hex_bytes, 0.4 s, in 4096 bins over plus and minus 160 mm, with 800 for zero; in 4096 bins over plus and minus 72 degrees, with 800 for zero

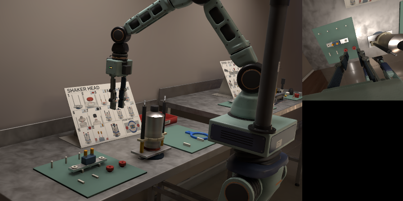R -116 357 1483, -1 100 0, 64 0 77, 34. Base. Camera 619, 1 22 98, 100 -7 0

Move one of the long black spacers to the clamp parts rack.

717BE861B800800800C0A800800800
